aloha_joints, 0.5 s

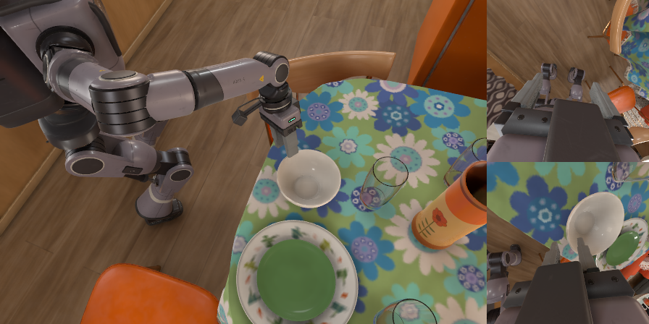R joints -36 120 17 96 94 -71 12, 429 -518 98, 4 -31 -95, 17 -93 32, 36. L joints 109 6 -77 80 107 -107 79, 404 -1 270, 0 0 -100, 0 -100 0, 94. Torso joints 256. Camera 223 -879 775, 12 47 -87, 91 -40 -9
[1.902, 0.105, -1.347, 1.392, 1.863, -1.872, 1.371, 1.00, -0.624, 2.096, 0.303, 1.677, 1.642, -1.232, 0.211, 0.39, 0.256]

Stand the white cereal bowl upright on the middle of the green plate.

[1.902, 0.105, -1.347, 1.393, 1.863, -1.872, 1.371, 1.00, -0.744, 2.093, 0.305, 1.630, 1.614, -1.131, 0.211, 0.00, 0.256]
